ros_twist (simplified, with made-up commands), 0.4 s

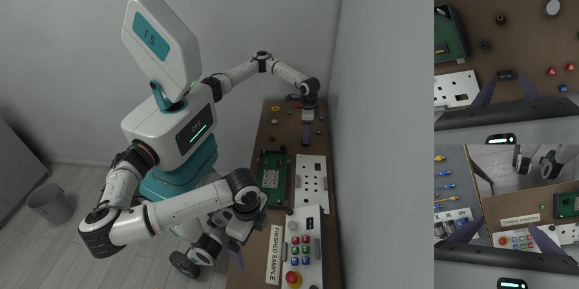R 467 -229 170, 0 0 -100, 0 100 0, 128. L 420 398 42, 1 0 -100, -29 96 0, 64. Base. Camera 664 -516 868, -48 57 -67, 84 53 -16

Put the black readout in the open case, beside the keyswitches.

right_twist: {linear: {x: 0.000, y: 0.000, z: 0.000}, angular: {x: 0.00, y: 0.00, z: 0.00}}
right_gripper: {position: 0.128}
left_twist: {linear: {x: 0.002, y: -0.007, z: -0.042}, angular: {x: 0.01, y: 0.02, z: -0.03}}
left_gripper: {position: 0.064}
cmd_vel: {linear: {x: 0.000, y: 0.000}, angular: {z: 0.000}}
